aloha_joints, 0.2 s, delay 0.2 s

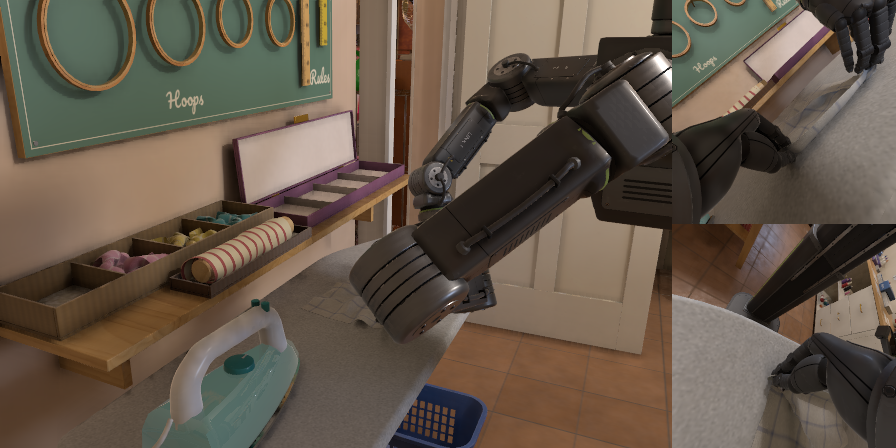R joints 91 34 -129 102 -68 47 69, 402 -120 903, 30 7 -95, -89 37 -25, 0, tips 13 37 105, 20 44 106, 4 41 105, -10 43 102, -23 45 92. L joints 49 44 -106 122 -28 -65 98, 410 65 900, 40 -15 -90, -85 31 -43, 0, tips 14 -37 104, 19 -46 106, 4 -40 103, -11 -44 102, -24 -45 92. Torso joints 832. Base. Camera 37 911 1366, 48 -82 -30, -87 -50 0
[0.854, 0.768, -1.853, 2.121, -0.493, -1.133, 1.712, 0.00, 0.014, -0.037, 0.104, 0.019, -0.046, 0.106, 0.004, -0.040, 0.103, -0.011, -0.044, 0.102, -0.024, -0.045, 0.092, 1.583, 0.595, -2.244, 1.783, -1.185, 0.817, 1.196, 0.00, 0.013, 0.037, 0.105, 0.020, 0.044, 0.106, 0.004, 0.041, 0.105, -0.010, 0.043, 0.102, -0.023, 0.045, 0.092, 0.832, 0.000, 0.000, 0.000]

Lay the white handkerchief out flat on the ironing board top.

[0.839, 0.790, -1.861, 2.160, -0.514, -1.154, 1.707, 0.16, 0.013, -0.028, 0.104, 0.017, -0.050, 0.105, 0.004, -0.051, 0.105, -0.011, -0.050, 0.102, -0.023, -0.052, 0.092, 1.579, 0.653, -2.233, 1.839, -1.236, 0.829, 1.219, 0.11, 0.012, 0.029, 0.104, 0.017, 0.049, 0.104, 0.003, 0.049, 0.105, -0.010, 0.048, 0.102, -0.024, 0.051, 0.092, 0.830, 0.000, 0.000, 0.000]
